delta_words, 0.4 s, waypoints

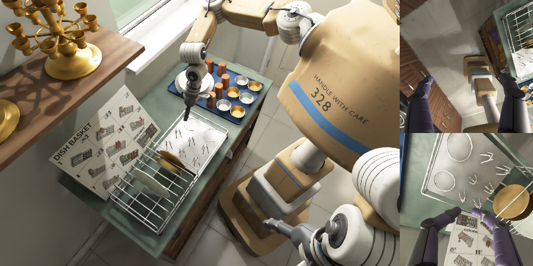R -55 815 601, -21 97 -11, -9 -13 -99, 19, tips 0 -18 146, 0 17 146. L 188 510 30, 0 100 0, -55 0 84, 126, tips 0 75 146, 0 -74 147. Base. Camera 1848, 1 85 53, 100 -1 0

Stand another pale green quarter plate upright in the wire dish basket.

R right 28 down 33 away 143 tipaway 15 ccw 10 tipright 2 close 1t500501500i500499500 L right 0 tipaway 0 B500500500
